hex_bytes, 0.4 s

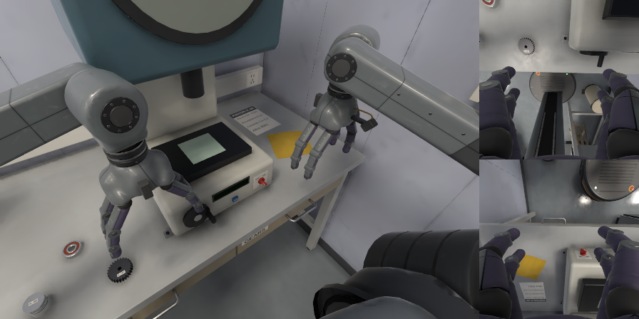R 218 414 473, 0 100 0, -79 0 -61, 139, tips 22 -79 176, 22 79 176, -22 79 176, -22 -79 176. L -173 423 281, 0 100 0, 82 0 58, 151, tips 22 88 176, 22 -88 176, -22 -88 176, -22 88 176. Camera 1416, 0 67 74, 100 0 0

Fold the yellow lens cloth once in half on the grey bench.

58C5EA8DE8017FD56F4038008568028007598038007598038008A8803800800800800800800000800800800800800800800800800800800800
